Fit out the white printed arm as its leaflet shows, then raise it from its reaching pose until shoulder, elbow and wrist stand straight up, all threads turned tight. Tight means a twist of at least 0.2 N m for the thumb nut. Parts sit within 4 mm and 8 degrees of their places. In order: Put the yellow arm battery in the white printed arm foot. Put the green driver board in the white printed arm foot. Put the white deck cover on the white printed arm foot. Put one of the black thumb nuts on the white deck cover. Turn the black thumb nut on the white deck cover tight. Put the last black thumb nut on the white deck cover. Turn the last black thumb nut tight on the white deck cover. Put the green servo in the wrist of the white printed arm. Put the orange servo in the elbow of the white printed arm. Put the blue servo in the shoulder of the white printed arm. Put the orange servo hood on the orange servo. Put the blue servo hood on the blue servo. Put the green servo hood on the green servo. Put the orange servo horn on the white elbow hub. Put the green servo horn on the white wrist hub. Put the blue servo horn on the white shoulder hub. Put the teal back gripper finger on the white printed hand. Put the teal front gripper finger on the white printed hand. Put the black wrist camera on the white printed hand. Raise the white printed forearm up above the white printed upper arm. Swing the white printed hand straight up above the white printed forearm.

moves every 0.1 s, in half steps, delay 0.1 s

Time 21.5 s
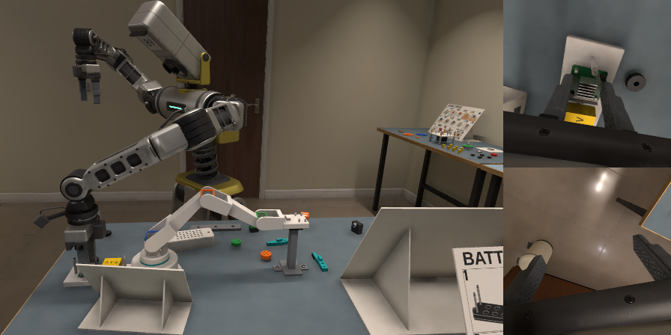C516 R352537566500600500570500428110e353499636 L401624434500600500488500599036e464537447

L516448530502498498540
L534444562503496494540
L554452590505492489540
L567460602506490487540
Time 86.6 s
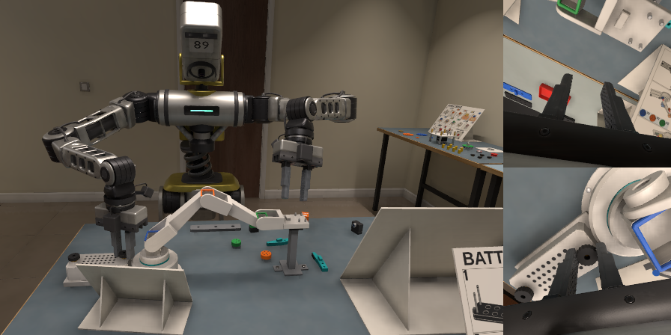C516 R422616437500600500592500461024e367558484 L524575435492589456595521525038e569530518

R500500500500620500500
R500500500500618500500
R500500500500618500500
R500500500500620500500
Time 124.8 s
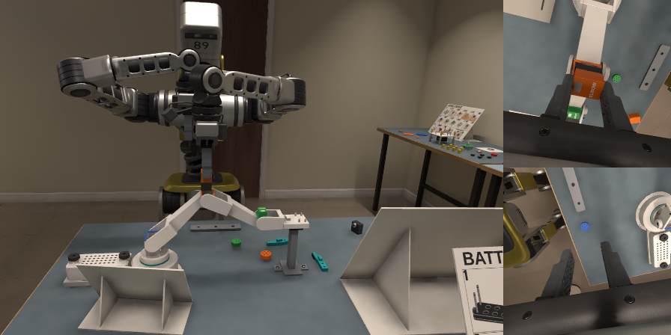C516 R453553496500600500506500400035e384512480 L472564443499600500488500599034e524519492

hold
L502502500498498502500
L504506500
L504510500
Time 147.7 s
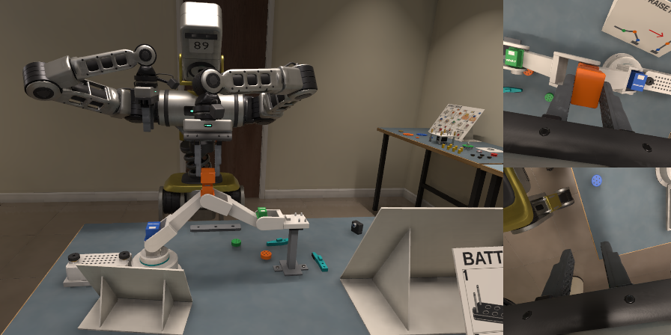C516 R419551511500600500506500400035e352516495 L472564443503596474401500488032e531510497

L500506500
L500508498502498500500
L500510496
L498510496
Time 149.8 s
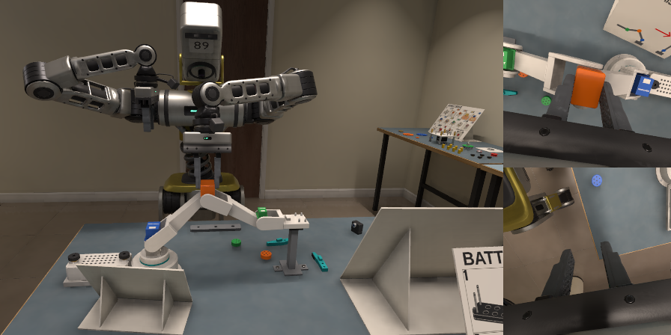C516 R419551511500600500506500400035e352516495 L472572442503597474401500487032e531514495

hold
hold
hold
L500500500
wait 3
L500500498502500500517
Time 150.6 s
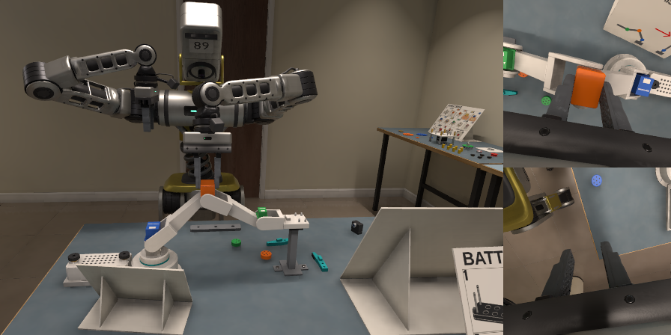C516 R419551511500600500506500400035e352516495 L472572442503597474401500487032e531514495

hold
L500500500
hold
L503486506
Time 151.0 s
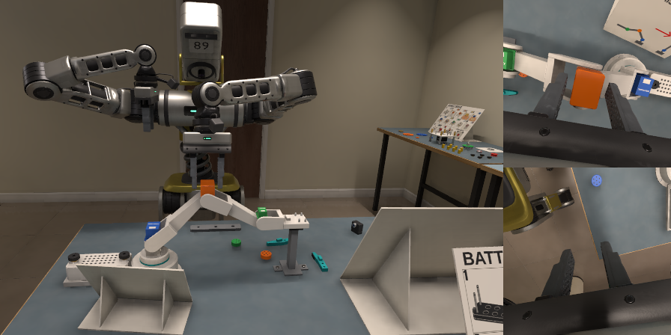C516 R419551511500600500506500400035e352516495 L472572442504597475401500487049e531514495

L505460511500498502500
L530448514503488506500
L573456517505476511500
L605472515508468517523
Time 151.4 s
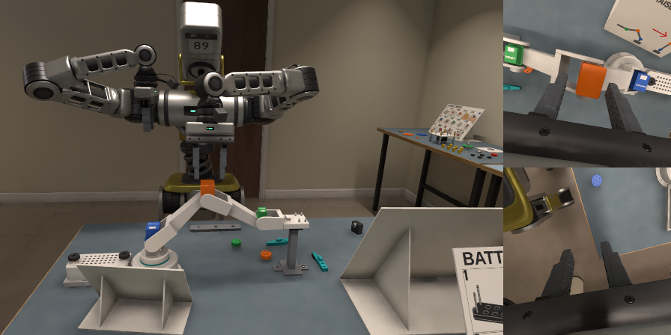C516 R419551511500600500506500400035e352516495 L474565444503597476401499484049e534511497

L617484516508466517500
L617496514508468513500
L617510514507472511500
L617524514507478509500e569524554
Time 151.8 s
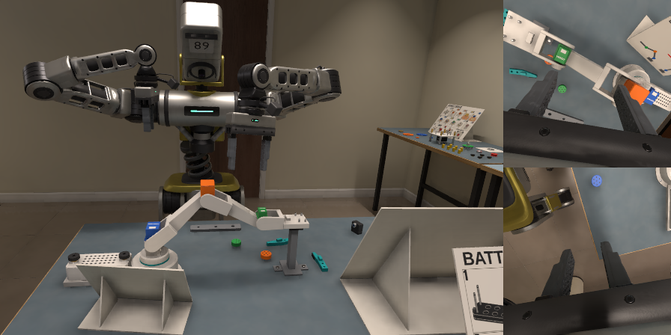C516 R420551511500600500506500400035e352516495 L498561447496598481409489460072e553513507

L617536514507482507500e561526553
L613546514504486503500
L609554515502490502500
L605558515502492500500
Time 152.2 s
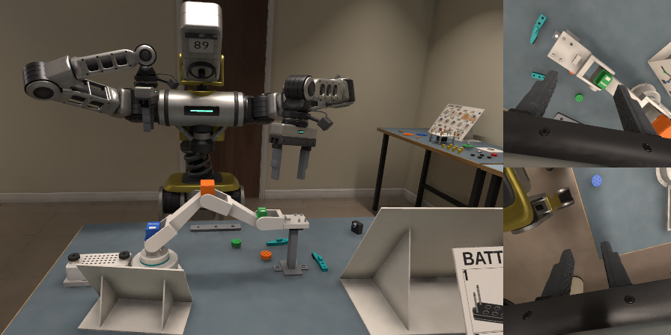C516 R419551511500600500506500400035e352516495 L523568449493599484416486447072e567519518

L605558517502494498500
L607556519500496496500
L609554519499496494500
L609552521499494494500
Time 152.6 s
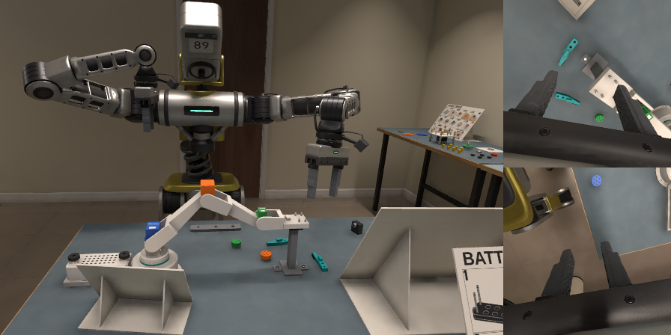C516 R419551511500600500506500400035e352516495 L547580453495599485419487443072e575527529

L608550523499494494500e517514540
L610548525499494492500
L610544525499494490500
L612542528499494490500
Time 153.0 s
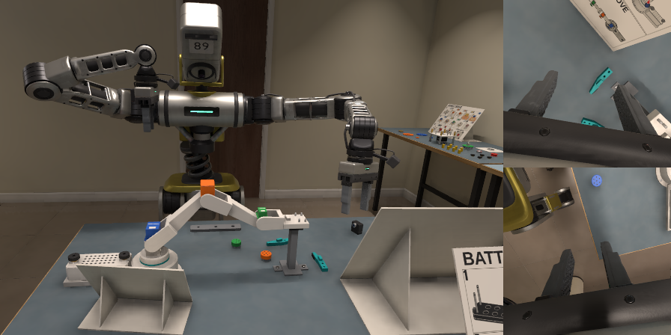C516 R419551511500600500506500400035e352517495 L570591457500599484421490440072e579531537

L612542528499494490500
L612542528499492490500
L614540526497492490500
L614538528497492490500
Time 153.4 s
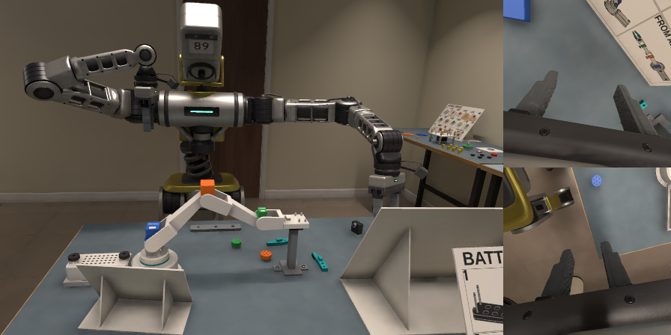C516 R419551511500600500506500400035e352517495 L595601463507598484423495436072e581535542

L613536530497494490500
L604534527497494490500
L592532523499494490500
L566534514499494492500
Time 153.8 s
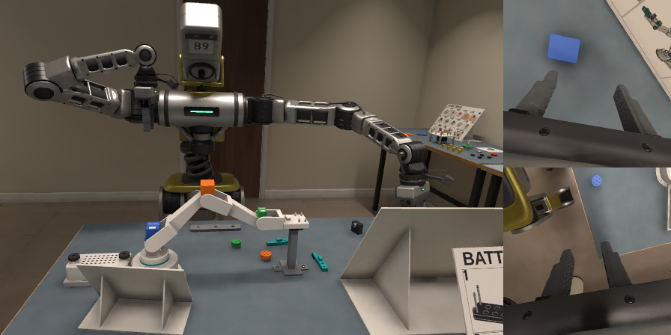C516 R419551511500600500506500400035e352517495 L619609469514597482426499433072e581539542

L534536502
L512528497e492506483
L501512496
hold
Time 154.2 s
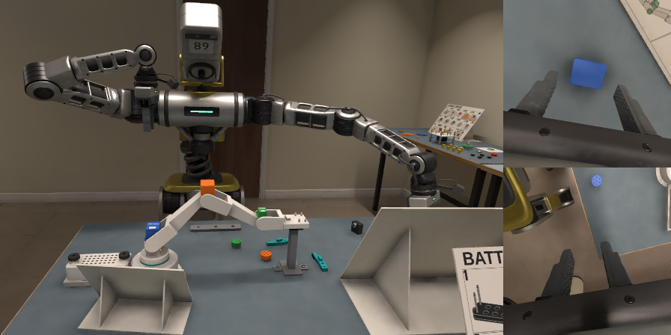C516 R420551511500600500506500400035e352516495 L628616470518597482428501431072e580542537

hold
L500500500
L502512498
L505530493498500500500
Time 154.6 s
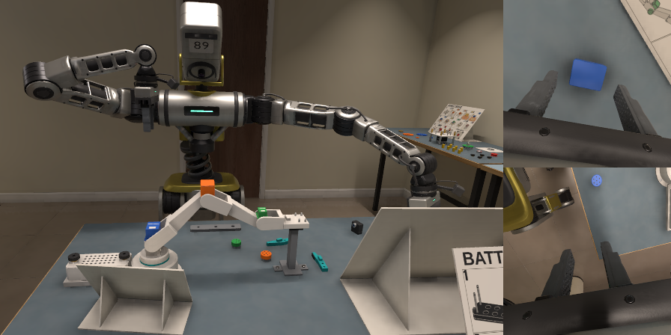C516 R419551511500600500506500400035e352516495 L629616470518597482428501431072e580542537

L507540491
L507536493
L503526496
L502512498
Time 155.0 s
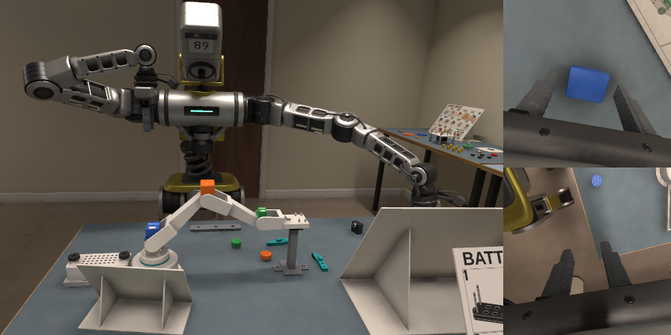C516 R419551511500600500506500400035e352516495 L630624469518597481428500431072e577547532

L502504498
hold
hold
hold
L500500500500498500460
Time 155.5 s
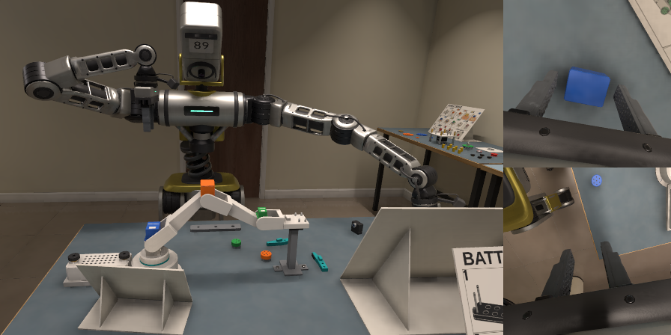C516 R419551511500600500506500400035e352516495 L630625468518597481428500431072e577548531

L500500500500498500460
L500500500500500500460
hold
hold
hold
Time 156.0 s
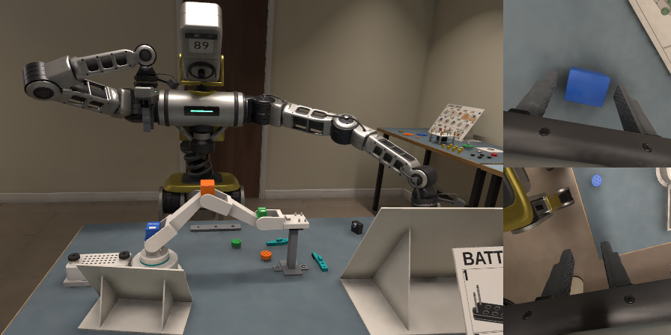C516 R419551511500600500506500400035e352516495 L630625468518597481428500430072e577548531

L500500500500500500460
L500500500500500500490
L500500500500500500490
L500500500500500500490
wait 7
L490472503
L474448503
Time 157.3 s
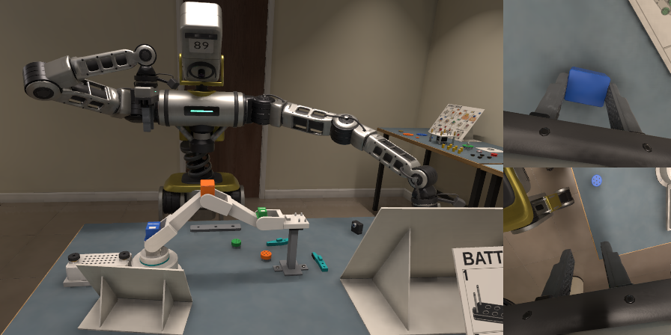C516 R419551511500600500506500400035e352516495 L630625468518597481428500430047e577548531

L440442489500500504500
L409450469501502508500
L394454457501504510500
L390454457501504510500
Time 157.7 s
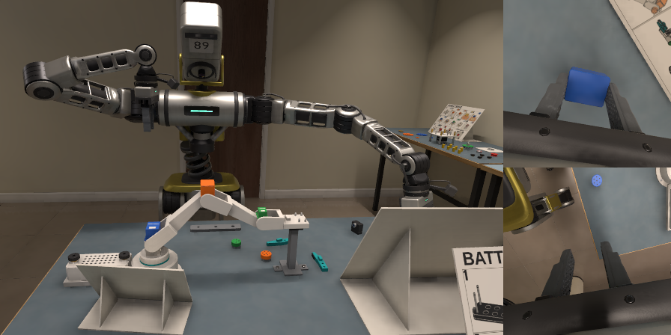C516 R419551511500600500506500400035e352516495 L618614466516597481428498431047e580540539

L390454459501506510500
L390456459501508510500e492474485
L388456458499510510500e492476481
L388454460497510508500
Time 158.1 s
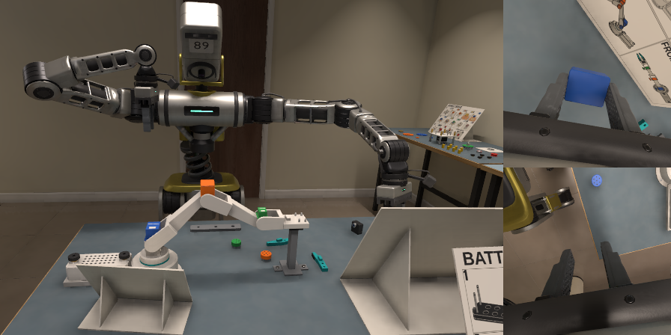C516 R419551511500600500506500400035e352516495 L594604457509598481425494434047e580535537

L390454459497512508500
L390454457497516508500
L388452456495518507500
L388452458493518507500
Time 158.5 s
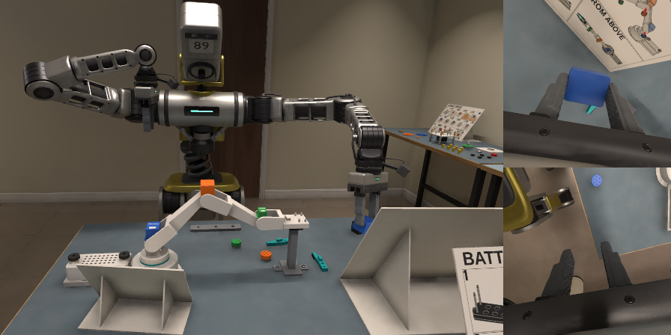C516 R420551511500600500506500400035e352516495 L570594448501598479420488441047e577532531

L388452458493520507500e475474459
L390454459491524507500
L388454460491526505500
L388456462488528503500
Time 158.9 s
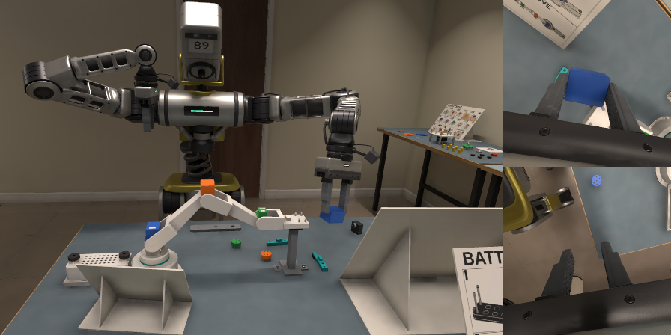C516 R419551511500600500506500400035e352516495 L546583440493596474413481455047e572527523

L386456462488530501500
L384456462488532501500
L383458464488534500500
L383462466486536498500e448480454
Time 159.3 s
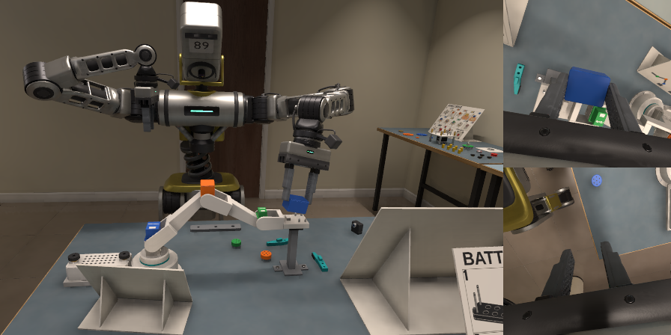C516 R419551511500600500506500400035e352516495 L521574432485594469405477477047e564524513

L381466471485540496500
L380472475485544494500
L376482479487550492500
L375490485488556487500
